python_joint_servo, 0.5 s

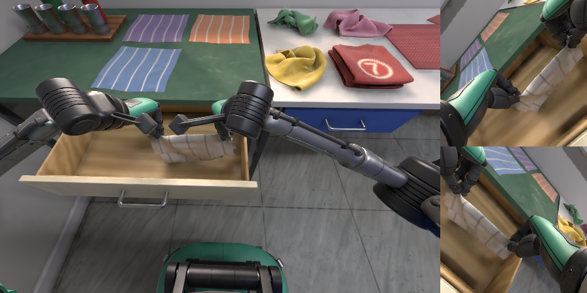R joints 63 27 -63 124 25 -95 58, 467 12 778, 1 0 -100, 97 25 1, 0, tips 14 38 125, 18 50 125, 4 49 126, -13 47 122, -28 49 110. L joints 32 60 -25 137 42 -77 39, 465 187 780, 1 0 -100, -97 24 -1, 0, tips 15 -41 125, 23 -51 126, 4 -51 125, -13 -47 122, -27 -49 109. Torso joints 134. Base. Camera 198 3 1152, 52 3 -85, 4 -100 -1
right.servo_j([1.101, 0.473, -1.104, 2.163, 0.437, -1.655, 1.019])
right.gripper.move(0.000)
right.move_thumb(0.014, 0.038, 0.125)
right.move_index(0.018, 0.050, 0.125)
right.move_middle(0.004, 0.049, 0.126)
right.move_ring(-0.013, 0.047, 0.122)
right.move_little(-0.028, 0.049, 0.110)
left.servo_j([0.552, 1.050, -0.429, 2.392, 0.726, -1.345, 0.688])
left.gripper.move(0.000)
left.move_thumb(0.015, -0.041, 0.125)
left.move_index(0.023, -0.051, 0.126)
left.move_middle(0.004, -0.051, 0.125)
left.move_ring(-0.013, -0.047, 0.122)
left.move_little(-0.027, -0.049, 0.109)
torso.move(0.134)
base.move(0.000, 0.000, 0.000)

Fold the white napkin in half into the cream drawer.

right.servo_j([1.092, 0.462, -1.112, 2.060, 0.405, -1.576, 1.000])
right.move_thumb(0.018, 0.064, 0.114)
right.move_index(0.019, 0.036, 0.120)
right.move_middle(0.005, 0.041, 0.122)
left.servo_j([0.591, 0.974, -0.490, 2.283, 0.662, -1.323, 0.660])
left.gripper.move(0.001)
left.move_thumb(0.018, -0.067, 0.114)
left.move_index(0.020, -0.037, 0.120)
left.move_middle(0.005, -0.044, 0.122)
left.move_little(-0.027, -0.050, 0.109)
